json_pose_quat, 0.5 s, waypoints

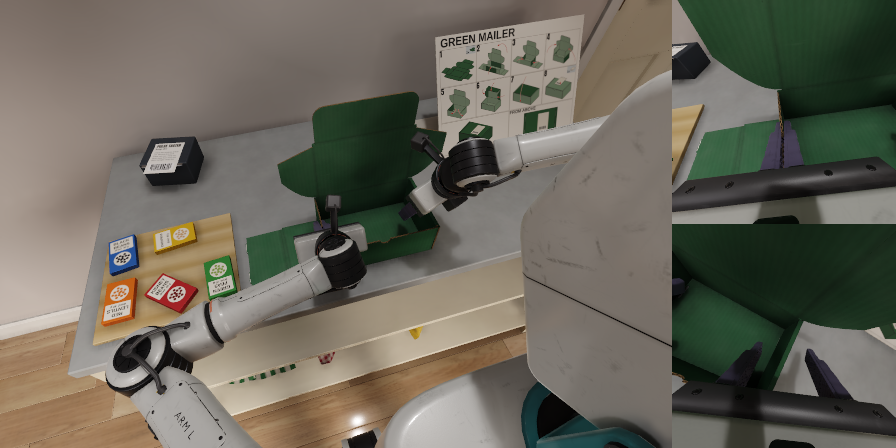R 528 -114 61, 48 -6 -87, 27 -94 21, 80. L 559 113 27, 78 -3 -62, -3 -100 0, 2. Base. Camera 98 195 624, 60 -16 -78, -29 -96 -3
{"right": {"position": [0.528, -0.114, 0.061], "rotation": [0.071, 0.955, 0.157, 0.240], "gripper": 0.080}, "left": {"position": [0.559, 0.113, 0.027], "rotation": [0.008, 0.900, -0.015, 0.436], "gripper": 0.002}, "base": [0.000, 0.000, 0.000]}

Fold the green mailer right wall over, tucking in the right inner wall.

{"right": {"position": [0.530, -0.107, 0.081], "rotation": [0.186, 0.854, 0.432, 0.225]}, "left": {"position": [0.560, 0.114, 0.025], "rotation": [0.008, 0.898, -0.016, 0.439], "gripper": 0.000}}
